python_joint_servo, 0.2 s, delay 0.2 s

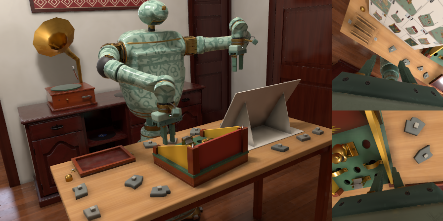R joints 93 27 -103 60 121 -89 52, 606 -233 134, 1 1 -100, 11 -99 -1, 24. L joints 94 69 -68 120 151 -137 -54, 390 322 323, 0 0 -100, 37 -93 0, 62. Torso joints 338. Base. Camera 1493 -716 555, -84 46 -29, 49 87 -6
right.servo_j([1.626, 0.476, -1.801, 1.041, 2.117, -1.557, 0.905])
right.gripper.move(0.024)
left.servo_j([1.643, 1.199, -1.188, 2.100, 2.635, -2.388, -0.934])
left.gripper.move(0.062)
torso.move(0.338)
base.move(0.000, 0.000, 0.000)

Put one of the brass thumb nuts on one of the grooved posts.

right.servo_j([1.700, 0.533, -1.780, 1.121, 2.171, -1.658, 0.904])
right.gripper.move(0.053)
left.servo_j([1.644, 1.198, -1.189, 2.100, 2.635, -2.388, -0.933])
